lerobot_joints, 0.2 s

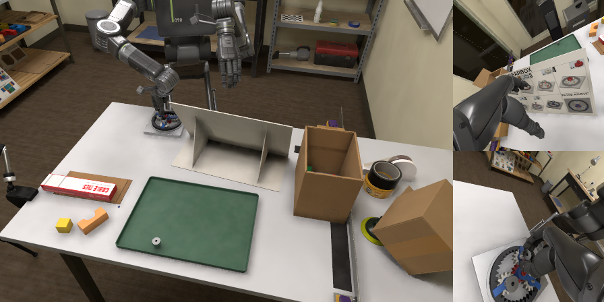R joints 88 21 -105 71 109 -103 -150, 447 -164 66, 0 0 -100, -94 -33 0, 29, tips 15 25 124, 24 68 126, 6 68 125, -10 40 66, -21 39 59. L joints 70 -1 -22 79 11 -107 23, 621 83 305, 0 0 -100, -100 0 0, 96, tips 15 12 123, 21 -106 124, 4 -106 125, -13 -107 122, -28 -104 102. Torso joints 260. Base. Camera 1615 -94 871, -72 14 -67, 17 98 2
{"right_j1.pos": 87.7, "right_j2.pos": 21.2, "right_j3.pos": -105.2, "right_j4.pos": 70.9, "right_j5.pos": 108.8, "right_j6.pos": -103.5, "right_j7.pos": -149.7, "right_grip.pos": 30, "right_thumb_x.pos": 15.2, "right_thumb_y.pos": 24.7, "right_thumb_z.pos": 124.5, "right_index_x.pos": 23.7, "right_index_y.pos": 68.3, "right_index_z.pos": 125.8, "right_middle_x.pos": 5.9, "right_middle_y.pos": 68.2, "right_middle_z.pos": 124.9, "right_ring_x.pos": -10.3, "right_ring_y.pos": 40.2, "right_ring_z.pos": 65.9, "right_little_x.pos": -21.2, "right_little_y.pos": 39.3, "right_little_z.pos": 59.2, "left_j1.pos": 70.2, "left_j2.pos": -0.7, "left_j3.pos": -22.4, "left_j4.pos": 79.3, "left_j5.pos": 10.6, "left_j6.pos": -106.7, "left_j7.pos": 23.3, "left_grip.pos": 100, "left_thumb_x.pos": 15.0, "left_thumb_y.pos": 12.0, "left_thumb_z.pos": 123.1, "left_index_x.pos": 21.1, "left_index_y.pos": -105.7, "left_index_z.pos": 124.2, "left_middle_x.pos": 4.0, "left_middle_y.pos": -106.2, "left_middle_z.pos": 125.3, "left_ring_x.pos": -12.5, "left_ring_y.pos": -106.9, "left_ring_z.pos": 121.5, "left_little_x.pos": -28.1, "left_little_y.pos": -104.4, "left_little_z.pos": 102.2, "t1.pos": 259.7, "forward.pos": 0.0, "left.pos": 0.0, "turn_left.pos": 0.0}

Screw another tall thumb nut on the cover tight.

{"right_j1.pos": 87.8, "right_j2.pos": 21.2, "right_j3.pos": -105.3, "right_j4.pos": 71.0, "right_j5.pos": 108.8, "right_j6.pos": -103.4, "right_j7.pos": -149.6, "right_grip.pos": 26, "right_thumb_x.pos": 15.2, "right_thumb_y.pos": 27.7, "right_thumb_z.pos": 124.5, "right_index_x.pos": 23.7, "right_index_y.pos": 64.3, "right_index_z.pos": 125.8, "right_middle_x.pos": 5.9, "right_middle_y.pos": 67.2, "right_middle_z.pos": 125.9, "right_ring_x.pos": -10.3, "right_ring_y.pos": 40.2, "right_ring_z.pos": 66.0, "right_little_x.pos": -21.1, "right_little_y.pos": 39.5, "right_little_z.pos": 59.1, "left_j1.pos": 70.3, "left_j2.pos": -0.7, "left_j3.pos": -22.4, "left_j4.pos": 79.3, "left_j5.pos": 10.6, "left_j6.pos": -106.7, "left_j7.pos": 23.3, "left_grip.pos": 100, "left_thumb_x.pos": 15.0, "left_thumb_y.pos": 12.0, "left_thumb_z.pos": 123.1, "left_index_x.pos": 21.1, "left_index_y.pos": -105.6, "left_index_z.pos": 124.2, "left_middle_x.pos": 4.0, "left_middle_y.pos": -106.2, "left_middle_z.pos": 125.3, "left_ring_x.pos": -12.6, "left_ring_y.pos": -106.9, "left_ring_z.pos": 121.5, "left_little_x.pos": -28.1, "left_little_y.pos": -104.4, "left_little_z.pos": 102.2, "t1.pos": 259.7, "forward.pos": 0.0, "left.pos": 0.1, "turn_left.pos": 0.0}
